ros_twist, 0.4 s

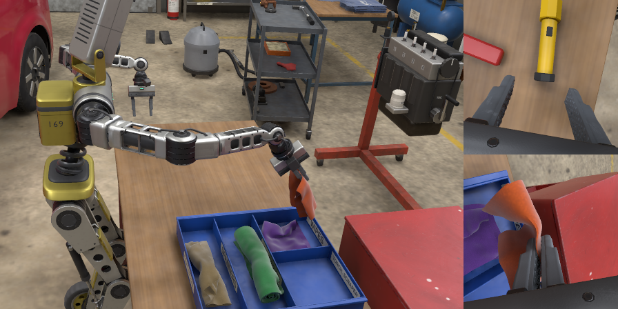R 694 -341 237, 61 1 -79, 79 1 61, 4. L 249 430 117, 1 -37 -93, -100 0 -1, 60. Base. Camera 67 -1705 1130, 24 84 -49, 97 -23 7

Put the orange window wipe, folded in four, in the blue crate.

right_twist: {linear: {x: 0.076, y: -0.049, z: -0.069}, angular: {x: 0.00, y: -0.06, z: -0.02}}
right_gripper: {position: 0.003}
left_twist: {linear: {x: 0.000, y: 0.000, z: 0.000}, angular: {x: 0.00, y: 0.00, z: 0.00}}
left_gripper: {position: 0.060}
cmd_vel: {linear: {x: 0.000, y: 0.000}, angular: {z: 0.000}}
